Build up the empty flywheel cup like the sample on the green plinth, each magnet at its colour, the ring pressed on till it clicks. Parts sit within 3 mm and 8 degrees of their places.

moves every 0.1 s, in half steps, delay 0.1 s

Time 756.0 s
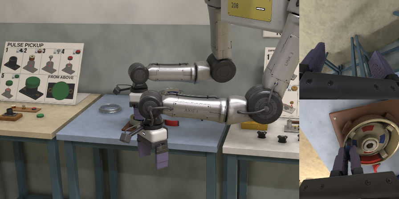C517 R486661720500600499527501596010e567614731 L497654606500600499452501588094e579610600

R500500500
hold
hold
hold
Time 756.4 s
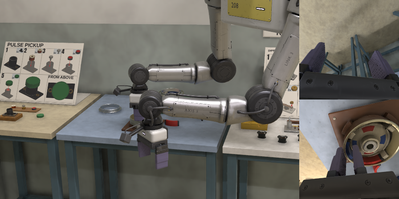C517 R486662720500600499527501596018e567614731 L497654606500600499452501588094e579610600

hold
hold
R500490500500500500512
R506480503500502500500
R529486513500512500500e531500493
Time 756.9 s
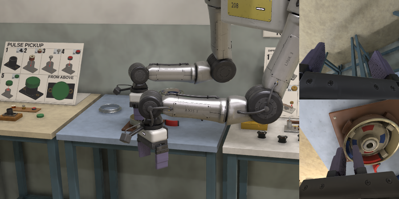C517 R486660720500600499527501596018e567614731 L497654606500600499452501588094e579610600

R558496524500522500500
R588502539500532500500
R607502551500540500500
R614502556500544500500
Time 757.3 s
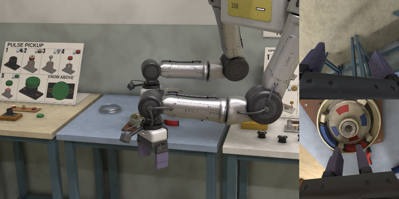C517 R501659726500600499545501589030e579612729 L497654606500600499452501588094e579610600

R615502553500546500500
R617502549502546499500
R616502547502544499500
R615502548500542500500e594436505
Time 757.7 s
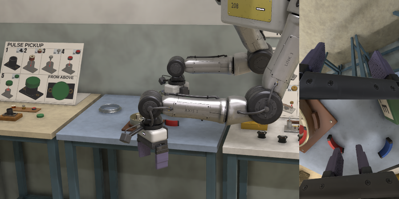C517 R524659736499600499570501571030e604604723 L497654606500600499452501588094e579610600

R605504547500540500500e585426534
R575502537500528500500e557440534
R541500518500516500500e532462527
R515500505e513482518
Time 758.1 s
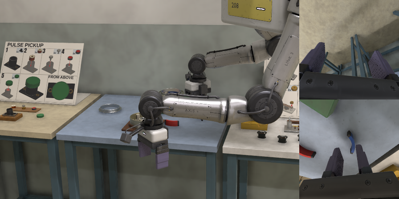C517 R547660746499600499588501548030e621590726 L498654606500600499452501588094e579610600

hold
R500500500499500498500
hold
R500500500
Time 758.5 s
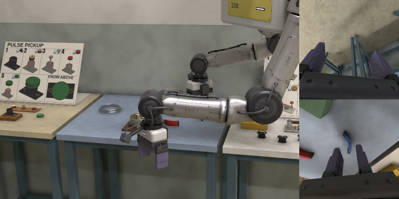C517 R548660746500600499589501547030e623588728 L497654606500600499452501588094e579610600

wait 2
R500508500
R500516500
R500528500500502500500
R500536500
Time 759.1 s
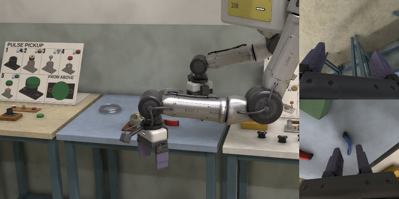C517 R548661746500600499588501547030e622589728 L497654606500600499452501588094e579610600

R499532498
R500520500
R498510501
hold
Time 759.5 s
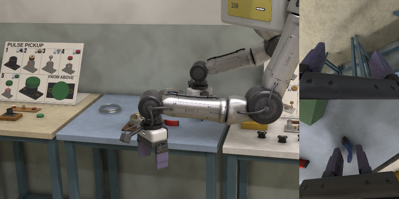C517 R548668746500600499589501546030e620591727 L497654606500600499452501588094e579610600

R500500500
R500500500500500500470
hold
hold
hold
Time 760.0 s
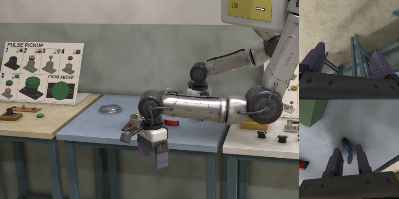C517 R548668746500600499589501546030e620591727 L497654606500600499452501588094e579610600

hold
hold
hold
hold
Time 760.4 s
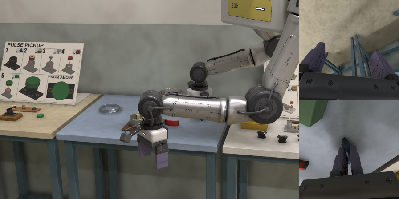C517 R548668746500600499589501546010e620591727 L497654606500600499452501588094e579610600

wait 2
R487476501500494500500
R467452499500486500500
R430432495500470500500
R393428489500454500500
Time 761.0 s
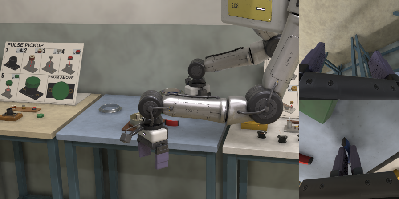C517 R545665746500600499587501549010e619591729 L498654606500600499452501588094e579610600

R374452486500446500500
R371482486500442500500
R371500486498442501500
R372502487498444501500
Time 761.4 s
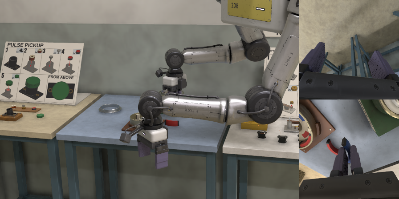C517 R522653744500600499565501576010e599597747 L497654606500600499452501588094e579610600

R390502491500452500500
R414504493500464500500
R453512495500480500500
R485518497500492500500
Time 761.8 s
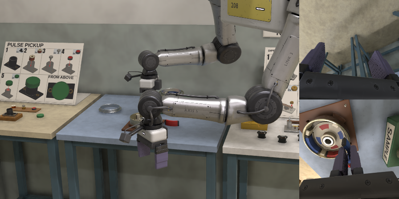C517 R496654742501600499531501595010e574601757 L497654606500600499452501588094e579610600

R499514498
hold
hold
hold
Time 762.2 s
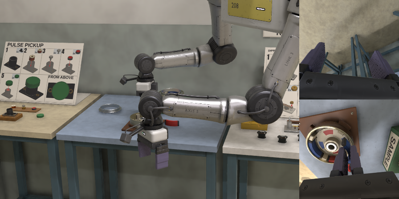C517 R492656741501600499525501597010e571601757 L498654606500600499452501588094e579610600

hold
hold
R503502501
R503504501500498500500
R502508499
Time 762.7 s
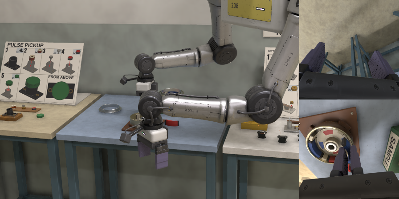C517 R492657742501600499525501597010e572601757 L497654606500600499452501588094e579610600

R500510500
R498510501
R501510502
R501510502
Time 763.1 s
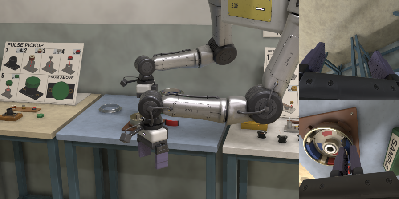C517 R492659742501600499524501597010e572602756 L497654606500600499452501588094e579610600

R501510502
R500512500
R502512499500500500514
R503508501500500500508
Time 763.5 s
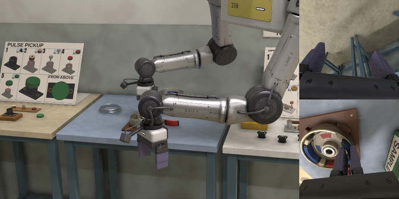C517 R492661742501600499524501597010e571602756 L497654606500600499452501588094e579610600

hold
hold
hold
hold
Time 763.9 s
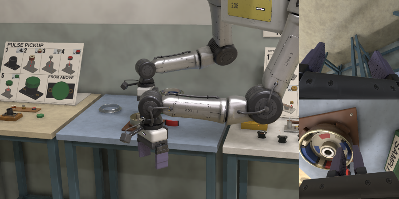C517 R493662742501600499524501597018e572602756 L497654606500600499452501588094e579610600

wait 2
R499490498500500500512
R501482497
R515484491500502500500
R538492482500504500500
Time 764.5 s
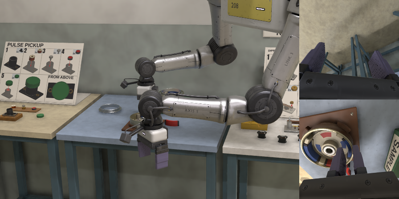C517 R493660742501600499524501597022e572602756 L497654606500600499452501588094e579610600

R570500468500508500500
R589502459500512500500
R587502458500514500500
R571502463500512500500
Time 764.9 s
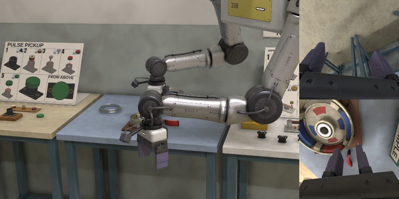C517 R506659735501600499530501595030e585601752 L497654606500600499452501588094e579610600

R545504474
R521506488500502500500
R507504496
hold
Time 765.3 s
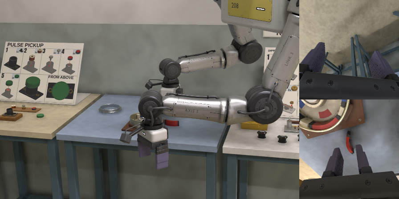C517 R517660729500600499536501593030e595599747 L498654606500600499452501588094e579610600

hold
hold
hold
R500506500
R499514498
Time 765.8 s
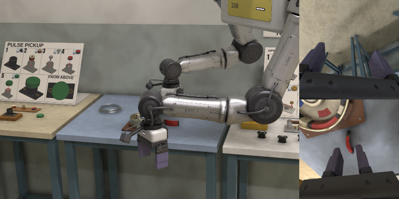C517 R517660729500600499536501593030e595599747 L497654606500600499452501588094e579610600

R499528498500498500500
R500538500
R500532500
R500520500
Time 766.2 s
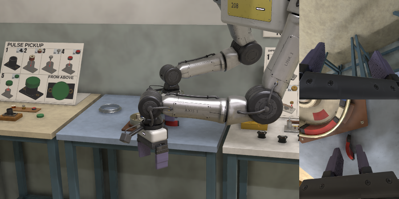C517 R517667729501600499535501594030e594600746 L497654606500600499452501588094e579610600

R500510500
hold
hold
R500500500500500500470
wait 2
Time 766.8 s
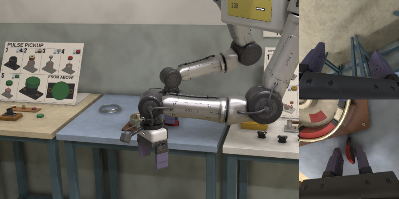C517 R517669729500600499535501594030e594601746 L497654606500600499452501588094e579610600

hold
hold
hold
hold
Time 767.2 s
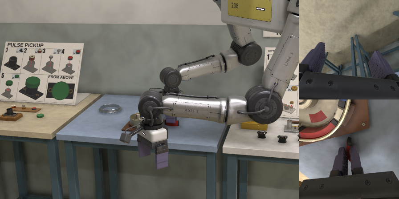C517 R517669729500600499535501594010e594601746 L497654606500600499452501588094e579610600

hold
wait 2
R502480499
R502460499
R500440500
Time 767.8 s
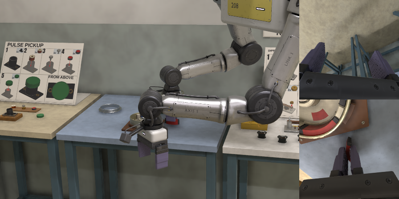C517 R517666729500600499535501594010e594601746 L497654606500600499452501588094e579610600

R497428499
R490446499500508500500
R480474502500522500500
R459492506500546500500
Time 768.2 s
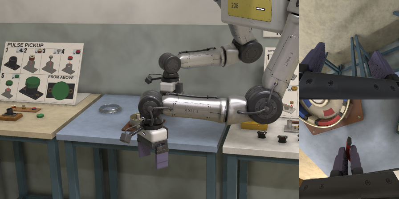C517 R516653729500600499539501592010e595599748 L498654606500600499452501588094e579610600

R440498508500566500500
R428500508500578500500
R423500511500582500500
R423500511500582500500
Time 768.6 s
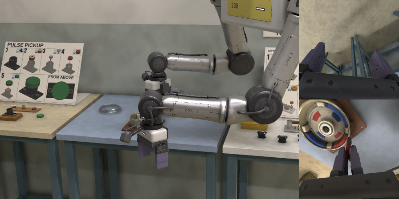C517 R505653730500600499574501567010e586608736 L497654606500600499452501588094e579610600

R424502510500584500500
R424502510503584501500e417526438
R429502509503580501500e419518446
R442502509500564500500
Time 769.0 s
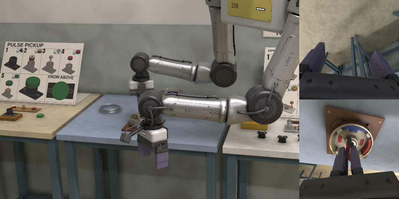C517 R487653733499600499600501502010e568616721 L497654606500600499452501588094e579610600

R458506504500544500500
R478512502503524501500
R493516500
hold
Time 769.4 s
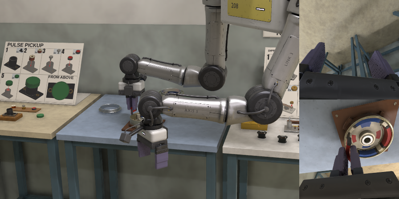C517 R479655733499600500596501473010e557617714 L497654606500600499452501588094e579610600

R501504502
R498500501
hold
hold
hold
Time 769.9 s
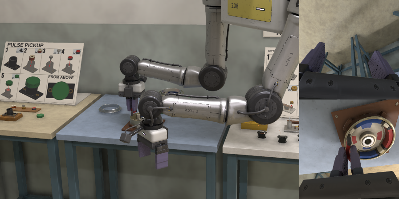C517 R479656733499600500596501473010e557617714 L497654606500600499452501588094e579610600

R500502500
R502504499500502500500
R502508499
R500510500
R498510501
